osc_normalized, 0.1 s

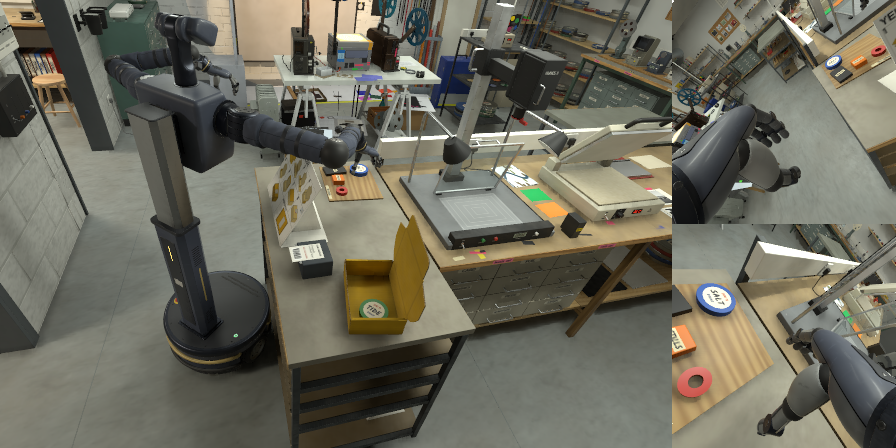R 497 -496 1037, 0 -3 -100, 95 -33 1, 96, tips 15 -17 120, 21 111 121, 4 112 123, -13 112 119, -27 105 102. L 444 210 1200, 13 -11 -99, -75 64 -17, 44, tips 15 -17 124, 21 -76 125, 4 -76 125, -13 -76 121, -28 -79 110. Base. Camera -805 -1044 1860, 69 35 -63, 50 -86 8

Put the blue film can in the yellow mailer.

[0.103, 0.059, -0.009, 0.002, -0.003, 0.031, -1.00, 0.000, 0.000, 0.000, 0.000, 0.000, 0.000, 0.000, 0.000, 0.000, 0.006, 0.006, 0.000, 0.000, 0.000, 0.000, 0.000, 0.000, 0.000, 0.000, 0.000, 0.000, 0.10, 0.000, 0.000, 0.000, 0.000, 0.000, 0.000, 0.000, 0.000, 0.000, 0.000, 0.000, 0.000, 0.000, 0.000, 0.000, 0.000, 0.000, 0.000]
